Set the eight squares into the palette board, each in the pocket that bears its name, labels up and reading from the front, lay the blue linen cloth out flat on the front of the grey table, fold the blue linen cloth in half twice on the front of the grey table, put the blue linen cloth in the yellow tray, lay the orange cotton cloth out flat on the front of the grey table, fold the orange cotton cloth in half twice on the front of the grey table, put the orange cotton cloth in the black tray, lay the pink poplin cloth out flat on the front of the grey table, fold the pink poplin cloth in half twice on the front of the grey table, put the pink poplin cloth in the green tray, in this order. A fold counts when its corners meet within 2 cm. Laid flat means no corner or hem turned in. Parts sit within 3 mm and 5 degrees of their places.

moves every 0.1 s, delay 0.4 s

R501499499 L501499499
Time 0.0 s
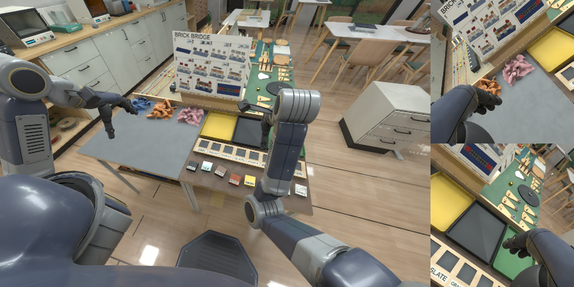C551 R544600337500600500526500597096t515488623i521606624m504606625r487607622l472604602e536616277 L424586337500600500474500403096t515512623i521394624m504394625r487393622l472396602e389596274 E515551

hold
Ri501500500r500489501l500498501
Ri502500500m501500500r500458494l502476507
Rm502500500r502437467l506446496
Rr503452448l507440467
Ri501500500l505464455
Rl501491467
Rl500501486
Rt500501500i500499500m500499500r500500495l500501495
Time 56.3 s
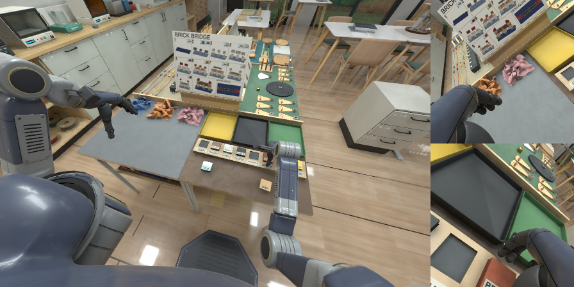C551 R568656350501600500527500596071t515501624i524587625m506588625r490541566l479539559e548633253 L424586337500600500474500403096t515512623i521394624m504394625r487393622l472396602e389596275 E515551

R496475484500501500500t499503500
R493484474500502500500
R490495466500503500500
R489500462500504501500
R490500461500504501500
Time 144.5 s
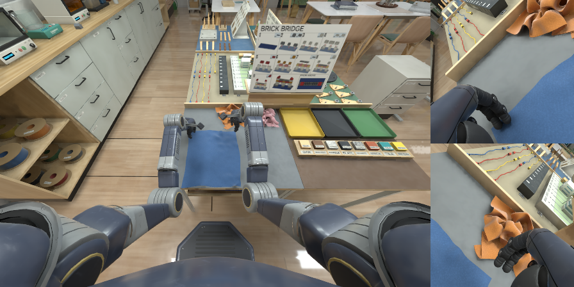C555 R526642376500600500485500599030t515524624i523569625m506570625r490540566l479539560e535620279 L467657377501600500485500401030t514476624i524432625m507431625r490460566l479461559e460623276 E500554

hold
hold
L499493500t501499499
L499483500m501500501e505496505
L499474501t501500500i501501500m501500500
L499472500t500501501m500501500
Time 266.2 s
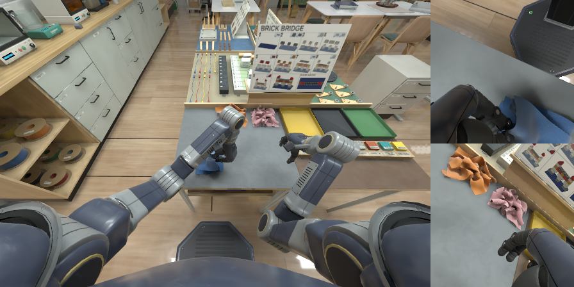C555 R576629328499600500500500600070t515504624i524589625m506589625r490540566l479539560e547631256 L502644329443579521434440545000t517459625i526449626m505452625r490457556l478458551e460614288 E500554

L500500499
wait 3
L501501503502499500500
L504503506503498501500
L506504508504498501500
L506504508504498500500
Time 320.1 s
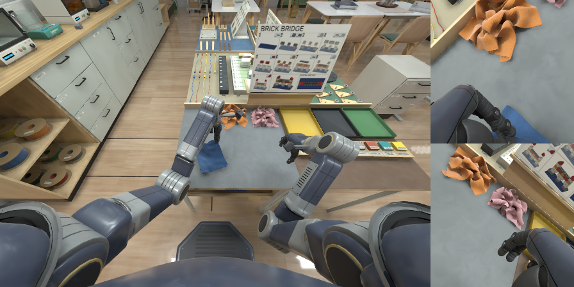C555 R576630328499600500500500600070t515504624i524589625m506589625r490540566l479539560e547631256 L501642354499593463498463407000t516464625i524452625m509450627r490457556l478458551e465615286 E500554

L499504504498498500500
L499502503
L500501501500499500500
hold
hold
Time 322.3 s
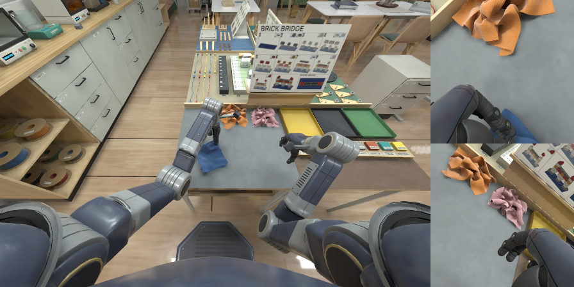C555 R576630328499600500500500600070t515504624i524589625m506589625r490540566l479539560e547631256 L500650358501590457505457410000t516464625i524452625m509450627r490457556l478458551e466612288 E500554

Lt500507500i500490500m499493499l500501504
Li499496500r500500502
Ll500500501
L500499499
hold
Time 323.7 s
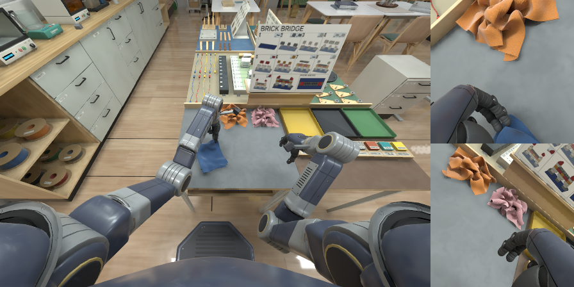C555 R576630328499600500500500600070t515504624i524589625m506589625r490540566l479539560e547631256 L500648361501590457505457410023t515472624i523435625m506434625r490460566l479460559e467609291 E500554

L500485491508503500500
L500489492506502500500
L500493495504502500500
hold
hold
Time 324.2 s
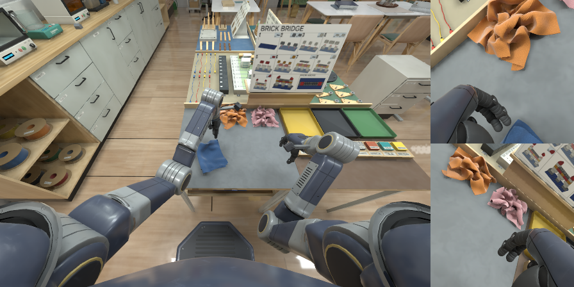C555 R575630328499600500500500600070t515504624i524589625m506589625r490540566l479539560e547631256 L500640362500593464502464407022t515472624i523435625m506434625r490460566l479460559e466610291 E500554

hold
R496500499501498500500t500510500i500491500m500491500 L496499498501500500500
R492502498503495502500t500513500i500487500m500488500 L491498497
R487503498505491503500t500512500i500488500m500488500 L486496495502501500500
R484503499506488504500t500511500i500488500m500488500 L482495493503502499500
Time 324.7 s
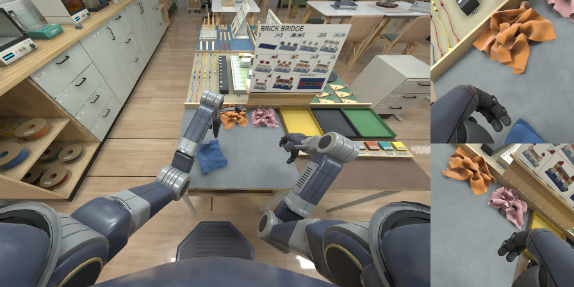C555 R576630328499600500500500600070t515504624i524589625m506589625r490540566l479539560e547631256 L501637360499595470500470405022t515472624i523435625m506434625r490460566l479460559e466612288 E500554

R482504499507486505500t500509500i500493500m500490500 L480496492503502499500
R481504499507485506500t500508500i500495500m500496500 L479496493503502500500
R480505499507485506500t500503500i500497500m500497500 L479495493503502500500
R480505500508485506500t500499500i500499500m500499500 L479495493503502500500
R480505500508485506500t500506498i499496499m500495499r500501499l500500499 L479496492503502500500
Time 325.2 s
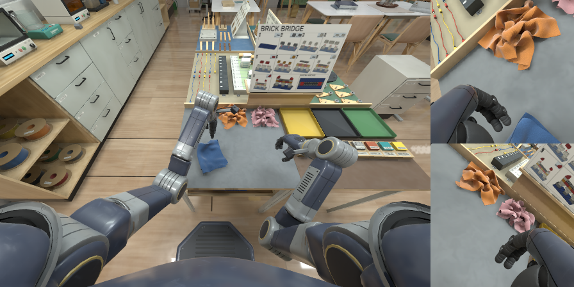C555 R570631328495600506488493599040t515519624i524574625m506574625r490540566l479539560e547632251 L495636359499596473498473404022t515472624i523435625m506434625r490460566l479460559e463615286 E500554

R481504500507485505500t499501500i500499500m500499500r500501500l499500500 L480495492503503500500
R481504499507485505500t500506499i500497500m500498500l500500499 L480495492503502500500
R482504499507485506500t501511498i499495499m500496499r500500497l500500498 L480495493503502499500
R483504500508485506500t500498500i500501500m500501500r500500501l501500500 L479494492503502499500
R483504501508485506500m500503501 L479494492503502500500
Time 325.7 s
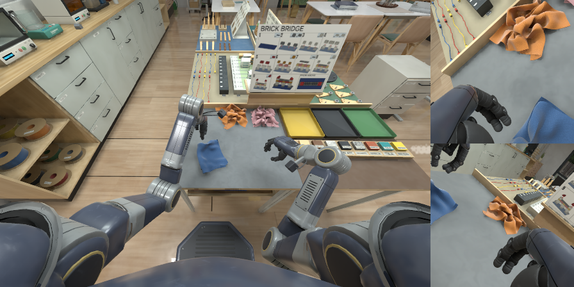C555 R559634329481597517462477590027t516526624i524568625m506567625r490540565l479539559e549632244 L484634355499598479494479402022t515472624i523435625m506434625r490460566l479460559e457620280 E500554

R481505500507485506500t499493502r500500502 L480495492503502500500
R480505501507485505500l500500501 L481495492503502500500
R480504501507485505500 L480495493503502500500
R479504500507485506500 L479495493503502500500
R479505499507485506500 L479496493502503500500
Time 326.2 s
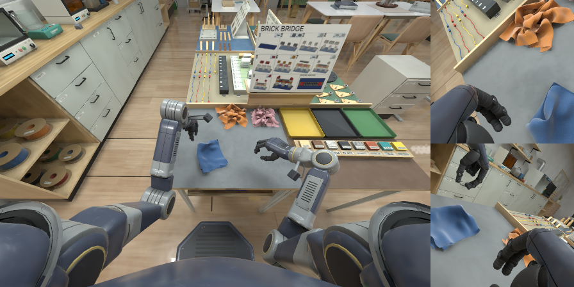C555 R549636329466591522442461571022t515529623i524566625m506566625r490541566l479539559e549632243 L473631352499599485490485402022t515472624i523435625m506434625r490460566l479460559e453624275 E500554

R480505499508485505500 L480496492502502500500
R482505500508485505500 L481495492503502499500
R482506501507485505500 L481494492503502499500
R480509501505488505500 L480494493503502500500
R478513502503492503500 L480495493503502500500
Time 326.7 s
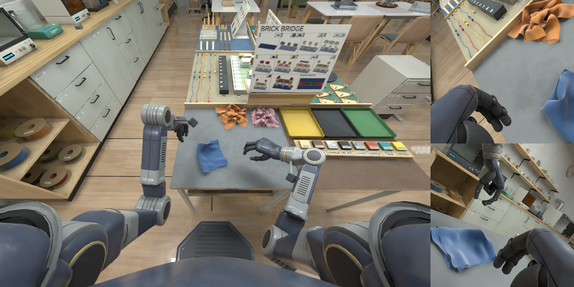C555 R537639330450584522430446546026t515526625i524567625m506567625r490541566l479539560e548632246 L462629348499600491486491401022t515472624i523435625m506434625r490460566l479460559e449626271 E500554

R476518502502496501500 L481495493503502500500
R476521502 L482495493503502500500
R482517501 L487496495
R490511500 L492498496501501500500
R496506499 L496498498
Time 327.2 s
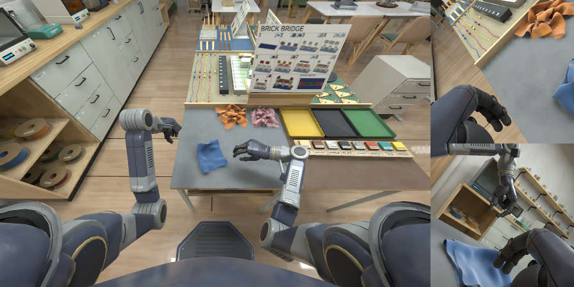C555 R526643331438577518426436522026t515526625i524567625m506567625r490541566l479539560e548632251 L451626345500600497482497402022t515472624i523435625m506434625r490460566l479460559e446628267 E500554

hold
hold
hold
hold
hold
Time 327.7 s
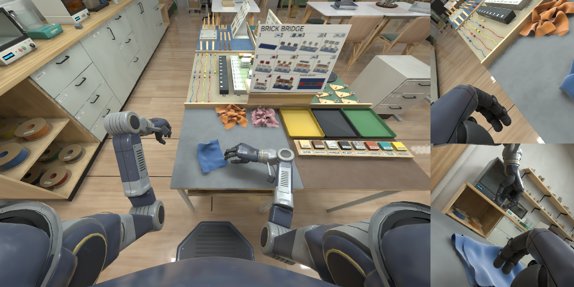C555 R518651331438577517426436521026t515526625i524567625m506567625r490541566l479539560e548632248 L445625343500600500480500402022t515472624i523435625m506434625r490460566l479460559e445628266 E500554

L502500499
hold
hold
L500499499
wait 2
R500501500
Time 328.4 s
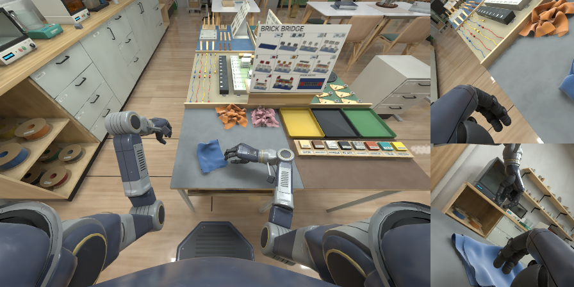C555 R518651331438577518426436521026t515526625i524567625m506567625r490541566l479539560e548632248 L446625343499600500480500402022t515472624i523435625m506434625r490460566l479460559e445628266 E500554

R499503500
R499504499
R498505499
R498504500
R497502501
R496500501
R495499501
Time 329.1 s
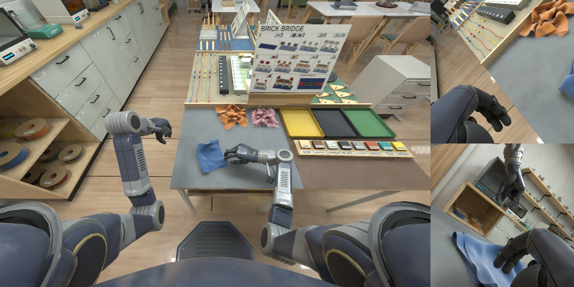C555 R517653332438577518426436521026t515526625i524567625m506567625r490541566l479539560e548632248 L446625343499600500480500402022t515472624i523435625m506434625r490460566l479460559e445628266 E500554

R495499501
R495499500
R496498500
R496497500
R495497500
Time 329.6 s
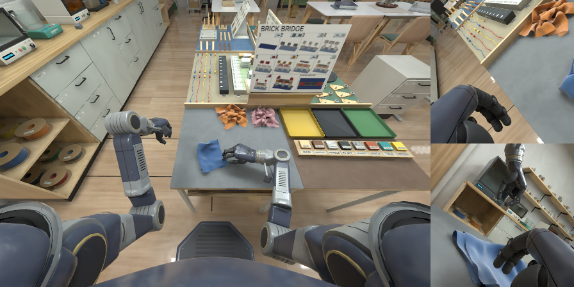C555 R515654333438577518426436521026t515526625i524567625m506567625r490541566l479539560e548632249 L446625343499600500480500402022t515472624i523435625m506434625r490460566l479460559e445628266 E500554

R495497499
R495497499
R495497500
R496498500
R497498499
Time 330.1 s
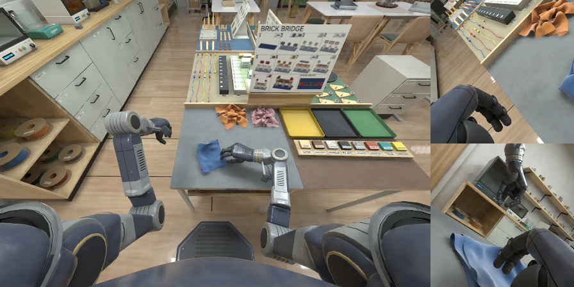C555 R513653333438577517426436521026t515526625i524567625m506567625r490541566l479539560e547632249 L446625343499600500480500402022t515472624i523435625m506434625r490460566l479460559e445628266 E500554

R498499499
hold
hold
hold
R501502499t500507500i500496500m500495500
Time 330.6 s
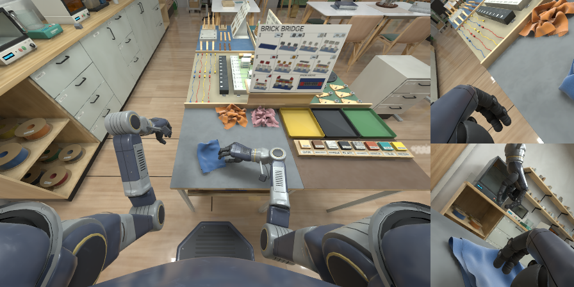C555 R511652333438577517426436521026t515526625i524567625m506567625r490541566l479539560e548632248 L446625343499600500480500402022t515472624i523435625m506434625r490460566l479460559e445628266 E500554

R502504498
R503504498t500506500i500496500m500495500
R503504498t500506500i500496500m500495500
Rt500506500i500496500m500495500
Rt500506500i500495500m500495500
Rt500506500i500495500m500495500
Rt500506500i500495500m500495500
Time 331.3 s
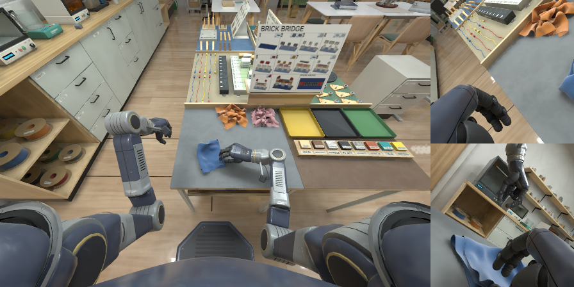C555 R511653333438577517426436521015t515533625i524563625m506562625r490541566l479539560e548632248 L446625343499600500480500402022t515472624i523435625m506434625r490460566l479460559e445628266 E500554

Rt500506500i500495500m500494500
Rt500505499i500495500m500494499
R500500499i500494500m500494499
Rt500504499i499494499m500495499
Rt500505499i499497499m500498499
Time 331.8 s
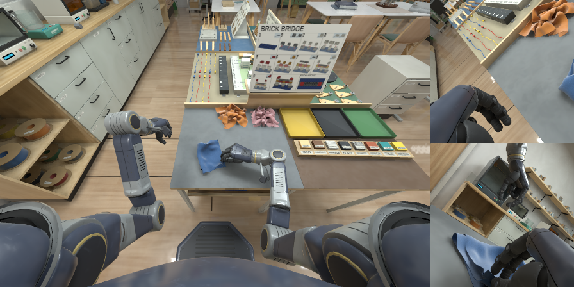C555 R511654333438577518426436521000t515542625i524556625m506554626r490541566l479539560e548632248 L446625343499600500480500402022t515472624i523435625m506434625r490460566l479460559e445628266 E500554

Rt501510497i499497498m500496497r500500499l500500499
Rt501512496i499497498m499495497r500500497l500500497
Rl501500497
Rr500500497
Rr500500497l501500497
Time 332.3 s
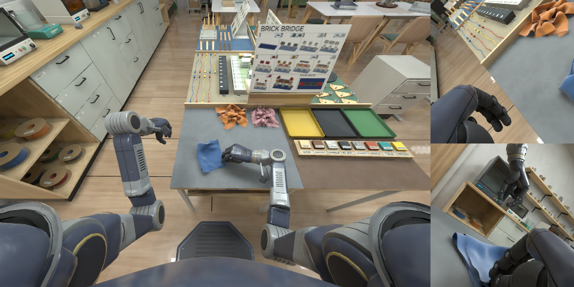C555 R511654333438577518426436521000t515543626i524550626m507550626r490541566l479539560e548632248 L446625343499600500480500402022t515472624i523435625m506434625r490460566l479460559e445628266 E500554

Ri499496499r500500497
Rt501515495i498494498m500492496r500500497
Rt502519493i497491497m499490495r500500497l500501498
hold
R500499499r500501498
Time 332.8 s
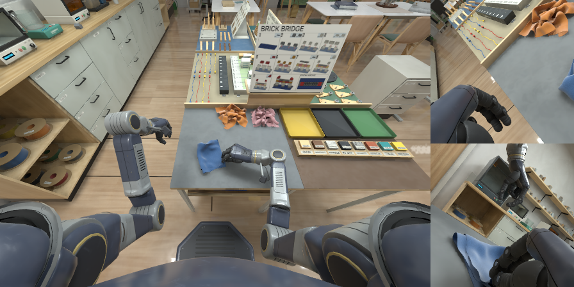C555 R511654333438577518426436521000t515546625i524551625m506550626r490540562l480539556e548632248 L446625343499600500480500402022t515472624i523435625m506434625r490460566l479460559e445628266 E500554

R500498499l500501499
R500496498m501493496r499501498l500501499
R500494498t502516493
R500493498r500501499l500501499
R500493499
